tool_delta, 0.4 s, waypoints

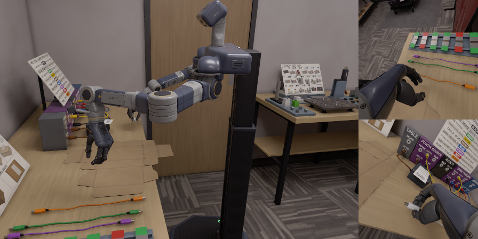R -269 578 1566, -7 99 -8, -100 -7 -6, 10, tips 15 32 125, 24 56 126, 7 58 125, -10 43 56, -22 42 50. L -317 489 884, -39 92 4, -75 -34 56, 24, tips 15 -27 125, 24 -67 125, 6 -67 125, -10 -40 66, -21 -39 59. Base. Camera 667, 1 35 94, 100 -2 0

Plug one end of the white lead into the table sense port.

R646495484499499508490t502522492i498489496m499491496r500500500l501499500 L500500500500500500501t500500500i500500500m500500499r500500500l500500500 B500500500
